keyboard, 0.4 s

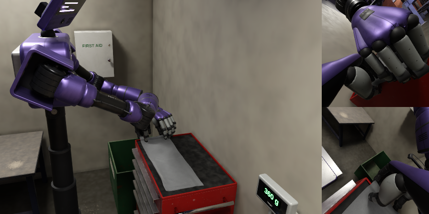R -115 973 1840, 21 96 -20, -50 28 82, 33, tips 26 52 218, 37 111 219, 7 112 219, -22 112 213, -48 116 191. L 42 977 1889, 30 89 -34, -41 45 80, 30, tips 27 -56 217, 37 -111 219, 7 -113 219, -22 -110 213, -48 -113 191. Camera 1049, 1 36 93, 100 -1 0

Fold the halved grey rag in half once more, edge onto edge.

R> w3 k2 l1 x27 thumb 2 24 -6 index 0 -11 -3 middle 0 -6 -2 ring 0 -6 0 little 0 -6 0 L> w3 k3 l2 x27 thumb 2 -28 -7 index 0 14 -3 middle 0 9 -2 ring 0 7 0 little 0 7 0
